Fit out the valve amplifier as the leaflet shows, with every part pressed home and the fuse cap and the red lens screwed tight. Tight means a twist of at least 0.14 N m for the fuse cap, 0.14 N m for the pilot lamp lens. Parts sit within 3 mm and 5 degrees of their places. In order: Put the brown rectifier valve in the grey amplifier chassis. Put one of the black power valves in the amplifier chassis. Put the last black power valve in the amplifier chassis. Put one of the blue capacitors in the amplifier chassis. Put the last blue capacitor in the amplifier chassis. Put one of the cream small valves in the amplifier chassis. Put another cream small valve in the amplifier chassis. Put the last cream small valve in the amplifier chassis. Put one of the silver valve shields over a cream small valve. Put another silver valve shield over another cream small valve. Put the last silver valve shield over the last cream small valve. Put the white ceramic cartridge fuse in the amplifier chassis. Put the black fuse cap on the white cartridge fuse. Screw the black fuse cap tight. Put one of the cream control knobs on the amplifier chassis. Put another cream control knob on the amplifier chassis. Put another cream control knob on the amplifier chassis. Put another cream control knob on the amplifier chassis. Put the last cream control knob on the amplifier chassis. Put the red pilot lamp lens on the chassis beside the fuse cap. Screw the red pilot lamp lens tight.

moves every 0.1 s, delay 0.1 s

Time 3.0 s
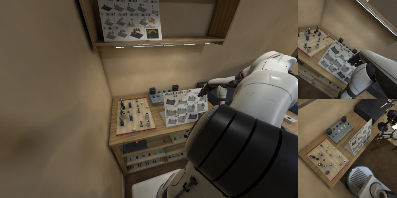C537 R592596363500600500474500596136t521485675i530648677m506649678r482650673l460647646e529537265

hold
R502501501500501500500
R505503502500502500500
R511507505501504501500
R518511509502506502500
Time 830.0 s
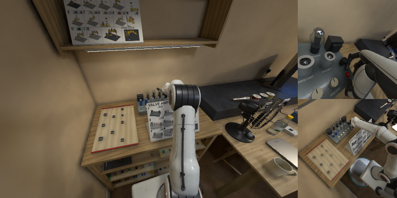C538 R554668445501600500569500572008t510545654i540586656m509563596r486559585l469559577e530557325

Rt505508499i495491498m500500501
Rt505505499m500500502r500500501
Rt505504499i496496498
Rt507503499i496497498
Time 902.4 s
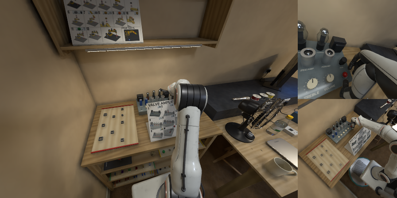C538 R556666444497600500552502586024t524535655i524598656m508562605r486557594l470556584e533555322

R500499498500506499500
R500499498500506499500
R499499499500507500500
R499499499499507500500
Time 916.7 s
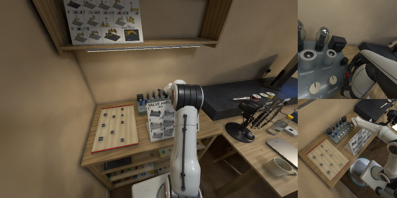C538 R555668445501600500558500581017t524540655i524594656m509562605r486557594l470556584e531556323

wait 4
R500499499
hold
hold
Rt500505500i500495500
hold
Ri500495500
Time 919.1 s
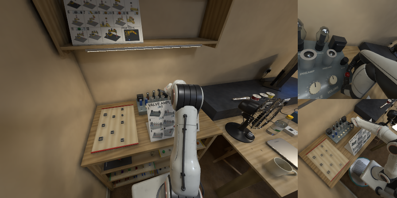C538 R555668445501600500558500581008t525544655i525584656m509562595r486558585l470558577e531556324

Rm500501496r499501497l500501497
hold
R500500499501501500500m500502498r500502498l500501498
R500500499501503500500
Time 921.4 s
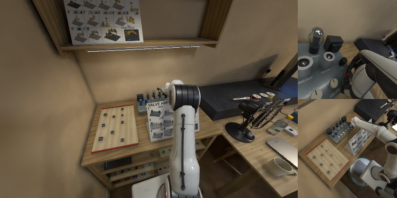C538 R555668445500600500570500571009t524544655i525584656m509564589r486560580l469560572e530558325

R500500499500504499500
R500500499500503499500
R500500499500503500500
R500500499500503500500
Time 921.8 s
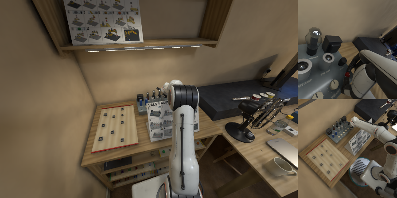C538 R555668445501600500574499567009t524544655i525584656m509564589r486560580l469560572e529558326

R500500499500503500500
R500500499500503500500
R500500499500503500500
R500500499500504500500
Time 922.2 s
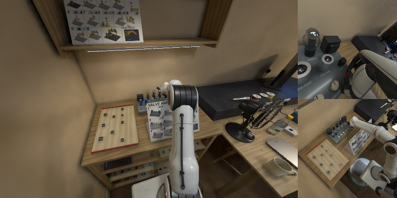C538 R555668445500600500577500564009t524544655i525584656m509564589r486560580l469560572e529559327

hold
R500500499500502499500
hold
hold
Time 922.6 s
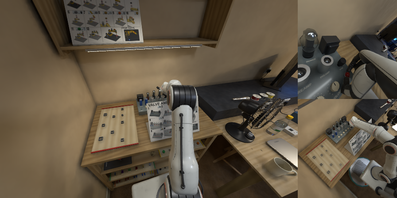C538 R555668445501600500580500561009t524544655i525584656m509564589r486560580l469560572e528559327

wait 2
Rt502510496i502491496
Rt500499500i500499500
Ri500501500
Rt500498500i500502500
Rt500498500i500502500
Rt500498500i500502500
Rt500497500i499503500
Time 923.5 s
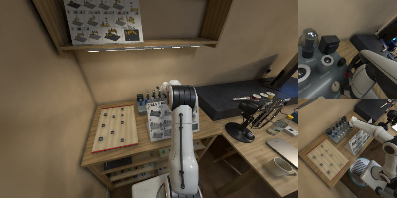C538 R555668445501600500580499560013t524541655i525587657m509564589r486560580l469560572e528559327

Rt500498500
Rt500501500i499503500m500499505r500499502l501498503
Rt500503500m500499508r500499505l500498505
R500499499501498500500m500499508r500499505l501497508
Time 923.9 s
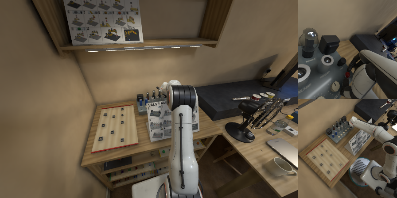C538 R555668445501600500580499560016t524539655i525590657m509564590r486560580l469559572e528560327

R500499499501494500500m500500508r500498509l501498507
R500498499500492500500m500499507l500500504
R501498500500491500500r500498504l500500502
R500498500500491501500r500500502l500500502
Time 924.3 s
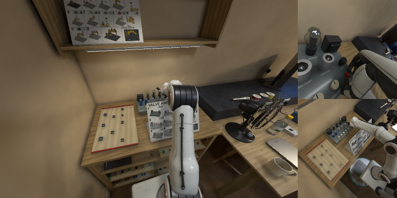C538 R555668445501600500575499566014t524542655i524591657m509562601r486557590l470556581e529558326

R500499499500491501500t500501500
R501499499501494500500
R501499499501497500500
hold
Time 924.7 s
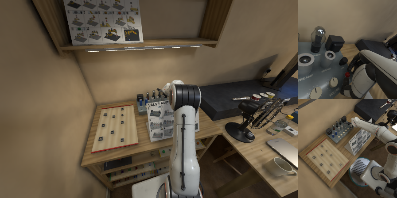C538 R555668445501600500566499575014t524542655i524591657m509562603r486557592l469556583e530557325

Rt500502500
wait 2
Rt500500499i501494500m500500502r500500502l501499502
hold
Ri501494500
Ri501494499
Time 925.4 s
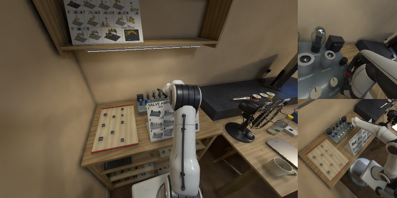C538 R555668445501600501566499575011t524542655i525587657m509561605r486557594l470555584e530557324

Rt500502500i500498499
Rt500505499i500497498m500500497r500500497l500501497
Ri500497497m500499495r500500496l501500496
Rt501506498i501495498r500500496l501501496
Rm500500495r500500496l501501496
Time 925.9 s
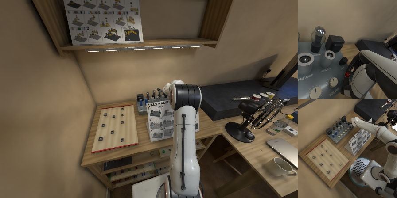C538 R555668445501600500566499575009t524542654i525585656m509561601r486557591l470556582e530557324

Rm500500495r500500496l501501496
Rr500500496
Rm500500496r500501496l500500497
Rm500500496r499501496l500500497
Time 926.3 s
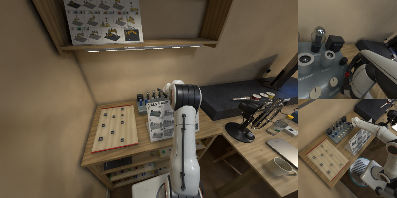C538 R555668445501600501566499575009t525543654i525585657m509561596r486557586l471557577e530557324

hold
Rm500501497r499501497l500501497
hold
Rm500502498r500502498l500501498
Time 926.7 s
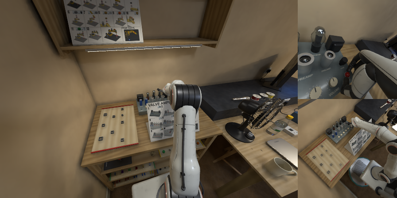C538 R555668445501600501566499575009t525543654i525585657m509562591r486558582l470558574e530557324

hold
Rm500502498r500502499l500502499
hold
Rr499502499l500501500
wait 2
Rt500502499i500499499m500500502r500499502l500500501
Rt500496500i500504500m500500503r501499503l501499502
Rt499495500i502505500m500499504r501499504l501499503
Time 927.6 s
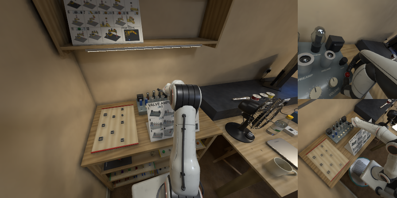C538 R555668445501600501566499575011t524543654i525585657m509564589r485561580l468560572e530557324

Rt494497500i507503500m500499504r500499503l501499503
Rt488502500i512498500r500499503
Rt485506500i513494500m500500503l500500502
Rt490506500i509494500r500500502
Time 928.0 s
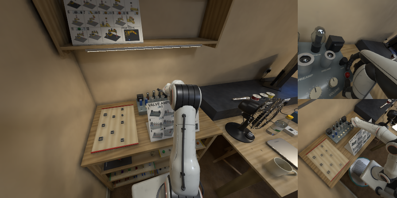C538 R555668445501600501566499575014t515540654i535588657m509563594r486559585l469558576e530557324

Rt497506499i502494499m500500502
Rt503507499i497492498r500500502l501500501
Rt505508499i495491498m500500501
Rt505505500m500500501
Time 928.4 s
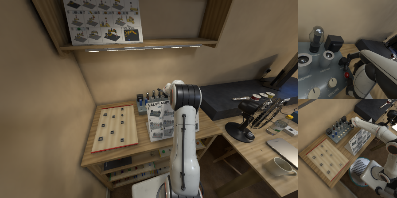C538 R555668445500600500566499575002t510548654i539580656m509563597r486559587l469558578e530557324

Rt505503499i496496498l500500501
Rt506502499i495497498
Rt508502499i494497498m500500501r500500501
Rt509502499i494498498
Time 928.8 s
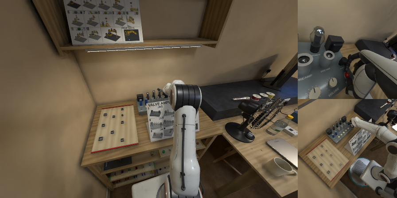C538 R555668445501600500566499575003t511548654i536581657m509563597r486559588l469558579e530557324

Rt510502498i494497497
Rt511503498i495497497
R498500500500500500500t510504498i495496497
Rt509505498
